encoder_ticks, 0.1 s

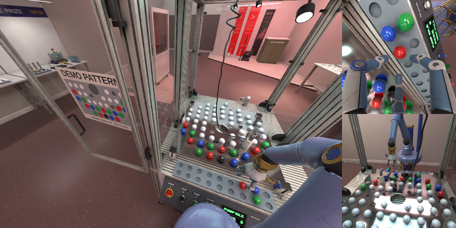R joints 35 24 17 124 -12 33 -128, 411 -124 94, 1 0 -100, -50 87 0, 54, tips 0 -35 146, 30 18 147, -31 18 147. Torso joints 542. Base. Head 20 39. Camera 20 180 778, 73 27 -63, 34 -94 0
2442,2320,2245,3463,1907,2420,589,54,0,-35,146,30,18,147,-31,18,147,542,0,0,2048,2277,2491

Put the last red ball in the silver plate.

2431,2358,2224,3477,1881,2371,606,54,0,-34,146,30,18,147,-31,17,147,542,0,0,2048,2275,2492
